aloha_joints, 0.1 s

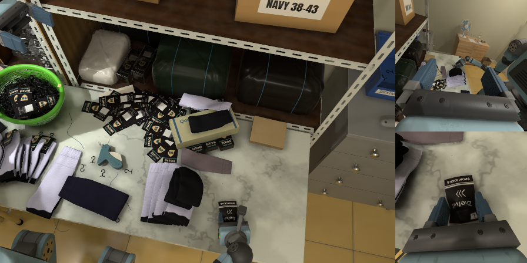R joints -19 9 36 103 -123 61 -57, 390 -549 22, 72 19 -67, 26 -97 0, 54. L joints 71 32 -60 91 -37 54 -56, 609 31 537, -21 -98 -7, -97 20 12, 94. Torso joints 360. Camera 110 -441 1170, 45 5 -89, 20 -98 4
[1.236, 0.552, -1.052, 1.594, -0.642, 0.940, -0.978, 1.00, -0.331, 0.156, 0.635, 1.799, -2.153, 1.073, -0.988, 0.58, 0.360]

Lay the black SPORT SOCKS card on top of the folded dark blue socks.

[1.237, 0.552, -1.051, 1.595, -0.641, 0.940, -0.977, 1.00, -0.330, 0.154, 0.646, 1.830, -2.163, 1.100, -0.967, 0.57, 0.359]
